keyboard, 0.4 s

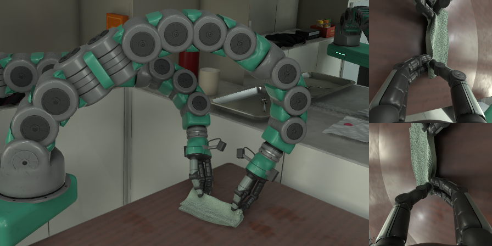R 166 591 1050, -48 86 -20, 51 45 73, 0, tips 0 -5 146, 12 8 147, -12 11 145. L 74 591 1117, 10 81 -58, -51 -45 -73, 0, tips 0 5 146, 12 -7 147, -12 -10 146. Camera 1387, 2 33 94, 100 -5 0

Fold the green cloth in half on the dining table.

R> d2 f2 w2 L> d1 f1 w2
